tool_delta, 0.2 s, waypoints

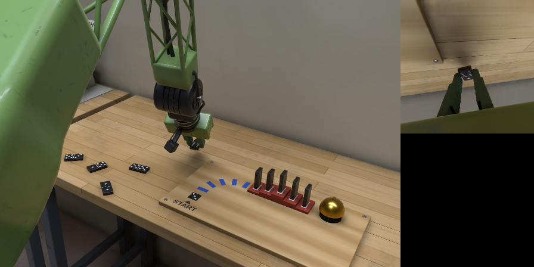R 3 537 971, 18 82 55, -95 0 31, 23. Base. Camera 579, 1 46 89, 100 -2 0

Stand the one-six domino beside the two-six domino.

R501500498499502496491 B500500500
